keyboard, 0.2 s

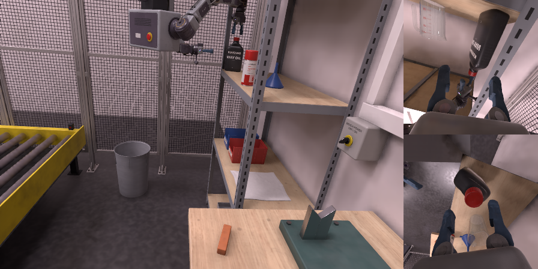R 239 -20 1770, 0 100 0, 79 0 61, 61. L 75 113 1752, 100 0 -3, 3 0 100, 72. Base. Camera 1468, 3 39 92, 100 -8 0

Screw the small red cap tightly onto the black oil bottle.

R> a9 r1 s17
